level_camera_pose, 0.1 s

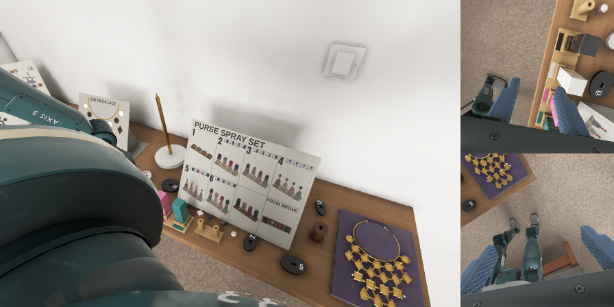R 410 209 10, 0 100 0, 74 0 -67, 110. L -315 504 397, -12 99 5, 43 1 90, 45. Base. Head 42 42. Camera 672, 0 67 74, 100 0 0
R602552252500600500574500433110 L421626349488599505543501590045 B500500500 E500500

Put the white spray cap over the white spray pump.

done
